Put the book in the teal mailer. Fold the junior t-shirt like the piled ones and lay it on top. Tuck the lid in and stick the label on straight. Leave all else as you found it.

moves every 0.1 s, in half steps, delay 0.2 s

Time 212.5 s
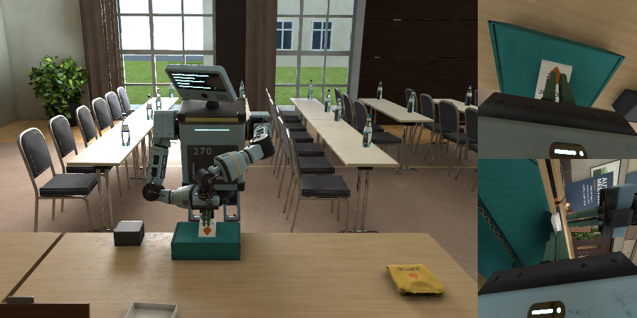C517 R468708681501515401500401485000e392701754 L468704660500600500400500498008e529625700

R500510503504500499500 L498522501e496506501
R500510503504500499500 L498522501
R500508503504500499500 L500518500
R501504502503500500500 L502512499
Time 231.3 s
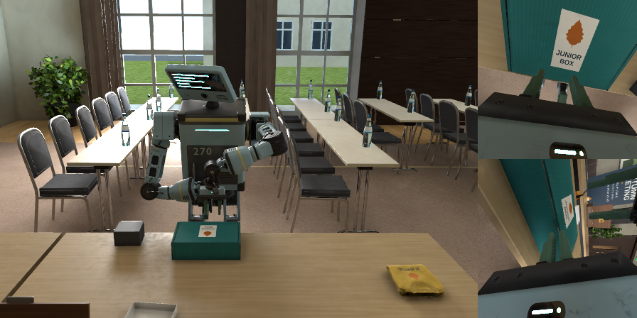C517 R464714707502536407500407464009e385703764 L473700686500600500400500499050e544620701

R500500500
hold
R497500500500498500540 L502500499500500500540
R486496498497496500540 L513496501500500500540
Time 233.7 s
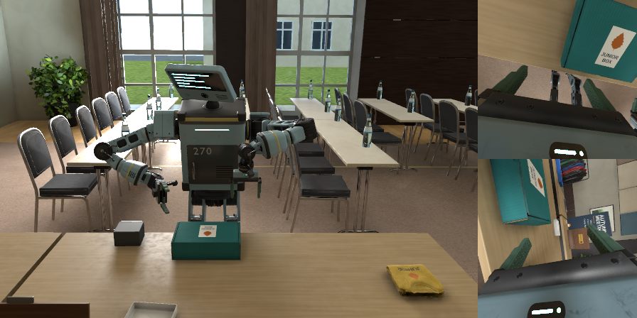C517 R418696709543515411506401487110e327651771 L511682689500600500400500498110e580608718

hold
hold
hold
hold
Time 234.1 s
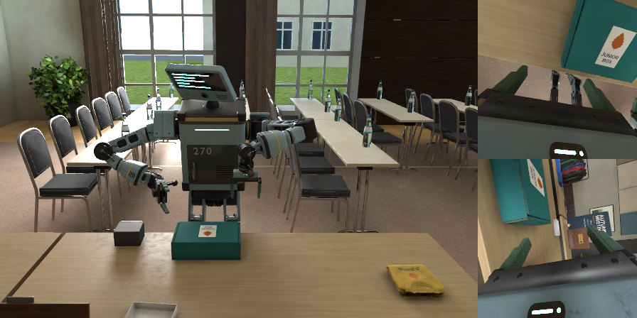C517 R418696709543514411506401487110e327651771 L511682689500600500400500498110e580608718

hold
hold
hold
hold
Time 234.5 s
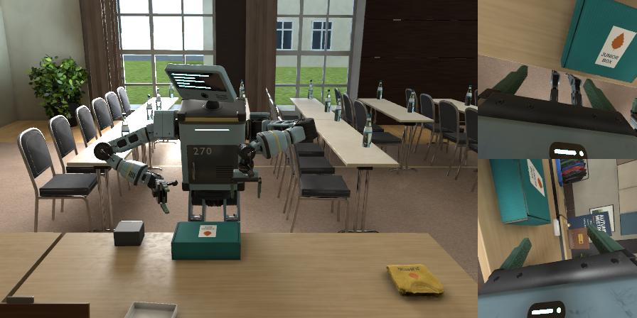C517 R418696709543514411506401487110e327651771 L511682689500600500400500498110e580608718

done
